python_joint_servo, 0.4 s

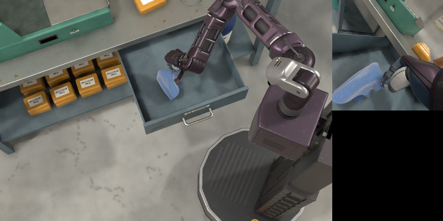R joints 84 37 -127 112 29 -70 121, 474 -150 830, 0 0 -100, 94 -35 0, 0, tips 13 26 104, 18 38 104, 4 38 105, -10 38 103, -23 39 92. Torso joints 698. Camera 147 504 2571, 15 -27 -95, -91 -41 -3
arm.servo_j([1.471, 0.651, -2.209, 1.950, 0.513, -1.227, 2.119])
arm.gripper.move(0.000)
arm.move_thumb(0.013, 0.026, 0.104)
arm.move_index(0.018, 0.038, 0.104)
arm.move_middle(0.004, 0.038, 0.105)
arm.move_ring(-0.010, 0.038, 0.103)
arm.move_little(-0.023, 0.039, 0.092)
torso.move(0.698)

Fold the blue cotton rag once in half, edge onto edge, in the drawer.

arm.servo_j([1.340, 0.449, -2.175, 1.621, 0.551, -1.148, 2.137])
arm.move_thumb(0.014, 0.046, 0.097)
arm.move_index(0.016, 0.027, 0.099)
arm.move_middle(0.004, 0.032, 0.102)
torso.move(0.699)
